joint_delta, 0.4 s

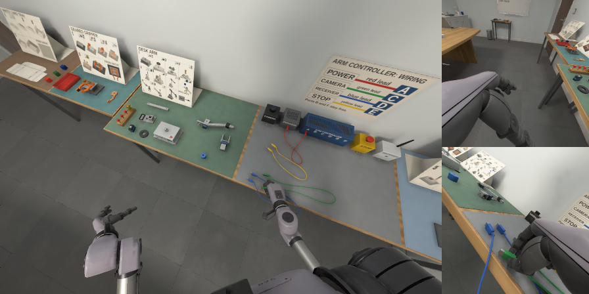R joints -42 10 98 -83 -13 102, 274 -300 821, 34 -6 -94, 91 -25 34, 6, tips 15 35 124, 21 57 126, 5 57 125, -11 40 66, -27 38 59. L joints -28 19 132 -13 -70 103, 367 370 993, 54 -29 -79, -28 -95 15, 96, tips 15 12 123, 26 -105 124, 5 -106 125, -16 -106 122, -40 -102 103. Torso joints 565. Base. Head -18 65. Camera 218 -19 1656, 40 -13 -91, -31 -95 0

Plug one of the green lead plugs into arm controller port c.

R494494516535498457494t502518494i499491496m500493497r500500496l500500496 L500501500500500501500t500500500 B500500500
